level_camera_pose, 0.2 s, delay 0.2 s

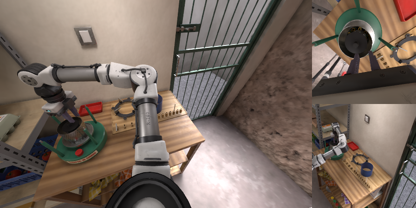R -400 393 327, 1 100 1, 8 -1 100, 28. Base. Camera 616, 0 68 73, 100 0 0
R400598332501600501508499600028 B500500500

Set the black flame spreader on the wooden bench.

R392597328500600501512499599028
